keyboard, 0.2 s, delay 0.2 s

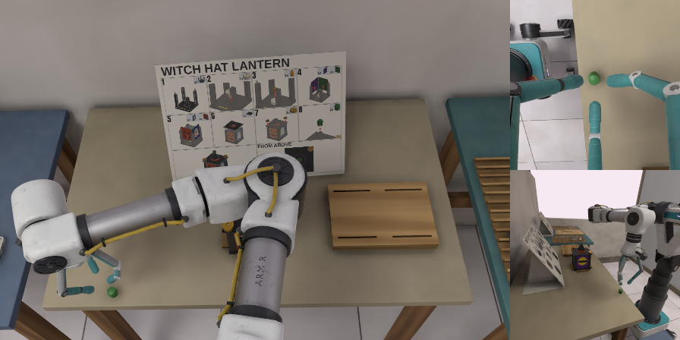R -363 965 382, 1 100 0, 54 0 84, 32, tips 0 -23 199, 20 11 199, -19 11 199. Base. Camera 1048, -4 83 55, 100 4 0

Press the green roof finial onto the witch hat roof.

-
